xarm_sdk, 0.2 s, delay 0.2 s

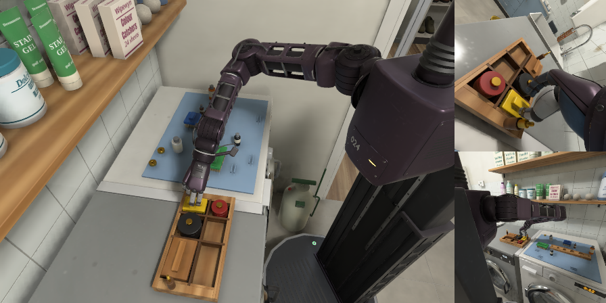R 482 -150 934, 18 -7 -98, 46 89 2, 30, tips 12 17 104, 20 60 105, 5 60 105, -8 35 48, -18 34 44. Base. Camera 520 323 1603, -18 -67 -72, -96 27 -1
arm.set_servo_cartesian([482.1, -150.2, 933.7, 178.8, 11.4, 152.1])
arm.set_gripper_position(317)
arm.move_thumb(12.3, 17.0, 104.1)
arm.move_index(20.3, 59.5, 105.1)
arm.move_middle(5.2, 59.9, 104.9)
arm.move_ring(-8.1, 34.8, 48.4)
arm.move_little(-18.4, 34.3, 43.9)
base.move(0.0, 0.0, 0.0)

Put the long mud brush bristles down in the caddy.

arm.set_servo_cartesian([464.9, -181.9, 978.9, 177.5, 9.6, 136.7])
arm.set_gripper_position(342)
arm.move_thumb(12.3, 17.0, 104.3)
arm.move_index(20.3, 62.0, 104.9)
arm.move_middle(5.1, 62.0, 104.6)
arm.move_ring(-8.1, 34.0, 53.4)
arm.move_little(-17.4, 31.7, 48.7)
base.move(0.1, 0.0, 0.0)
